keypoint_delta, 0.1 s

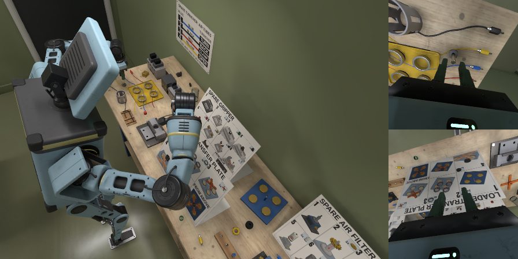R 11 852 622, 1 100 1, -52 0 86, 40. L -385 1091 1258, 0 100 0, -52 0 86, 28. Base. Camera 1170, 5 79 62, 100 -6 0

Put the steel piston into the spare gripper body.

R500500500 L500519501500499500500499500 B500500500
